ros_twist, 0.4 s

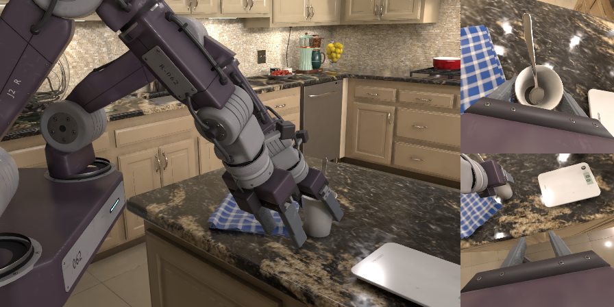R 478 -7 134, 36 35 -87, 71 -71 0, 55. L 589 258 59, 47 43 -77, 67 -74 0, 88. Camera 410 -694 480, -3 96 -28, 100 2 -3

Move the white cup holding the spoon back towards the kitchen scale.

right_twist: {linear: {x: 0.000, y: 0.000, z: 0.000}, angular: {x: 0.00, y: 0.00, z: 0.00}}
right_gripper: {position: 0.055}
left_twist: {linear: {x: 0.000, y: 0.000, z: 0.000}, angular: {x: 0.00, y: 0.00, z: 0.00}}
left_gripper: {position: 0.110}
